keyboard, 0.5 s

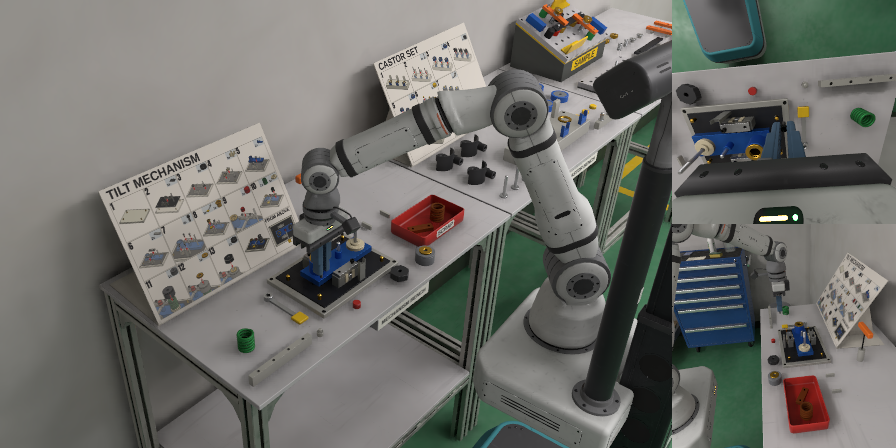R -31 955 1231, -1 100 0, -68 -1 -74, 8. Camera 1081, 0 57 82, 100 0 0

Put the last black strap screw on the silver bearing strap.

> d33 f19 w70 x8
